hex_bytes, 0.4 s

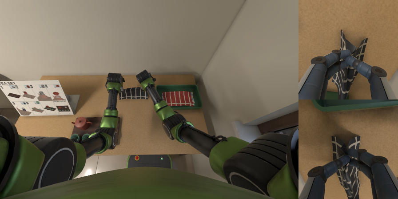R -36 785 537, 0 100 1, 4 1 -100, 0, tips 0 -5 140, 12 8 144, -12 8 144. L -219 785 524, 0 100 1, -16 -1 99, 0, tips 0 2 140, 12 -4 143, -12 -3 143. Base. Camera 1655, 0 88 48, 100 0 0

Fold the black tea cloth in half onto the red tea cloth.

8128186DB84D80284EFFF8008008008008008008008008007DC8246D67AC7EE7D9FFF800800800800800800800800800800800800
